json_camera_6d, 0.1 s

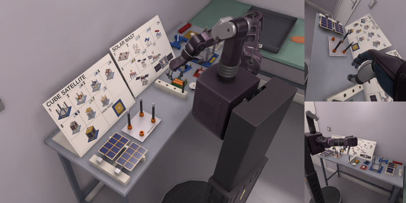R 115 -117 1388, 0 70 71, -97 16 -16, 26, tips 13 20 105, 20 59 105, 6 59 105, -8 34 55, -18 33 50. Base. Camera 1099, 0 -70 -71
{"arm": {"position": [0.115, -0.117, 1.388], "rotation": [0.222, 0.696, -0.683, -0.975, 0.155, -0.159], "gripper": 0.026, "thumb": [0.013, 0.020, 0.105], "index": [0.020, 0.059, 0.105], "middle": [0.006, 0.059, 0.105], "ring": [-0.008, 0.034, 0.055], "little": [-0.018, 0.033, 0.050]}, "base": [0.000, 0.000, 0.000]}

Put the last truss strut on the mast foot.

{"arm": {"position": [0.151, -0.143, 1.420], "rotation": [0.145, 0.704, -0.695, -0.989, 0.105, -0.100], "gripper": 0.026, "thumb": [0.012, 0.020, 0.105], "index": [0.020, 0.058, 0.105], "middle": [0.006, 0.059, 0.105], "ring": [-0.008, 0.034, 0.055], "little": [-0.018, 0.033, 0.050]}, "base": [0.000, 0.000, 0.000]}
